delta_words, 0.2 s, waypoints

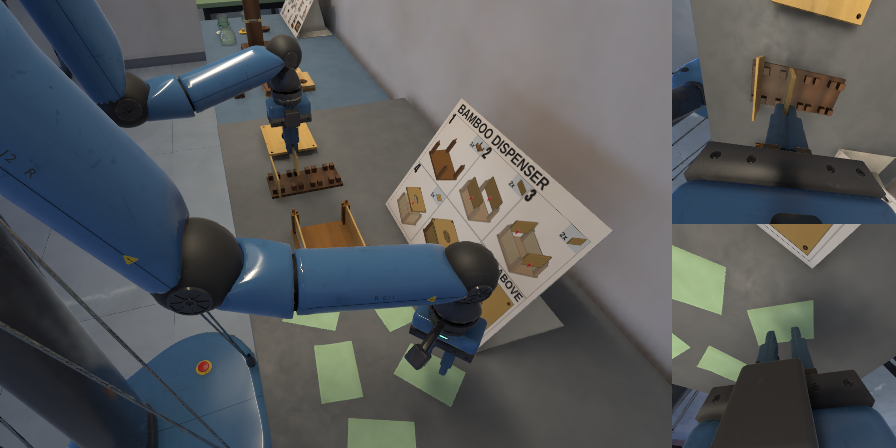R 163 607 317, 0 100 0, 86 0 -51, 22. L -108 539 840, 0 100 0, 95 0 30, 4. Base. Camera 657, 0 69 72, 100 0 0

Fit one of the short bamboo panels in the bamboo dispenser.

R right 0 L right 7 up 19 near 18 ccw 5 close 4 B500500500
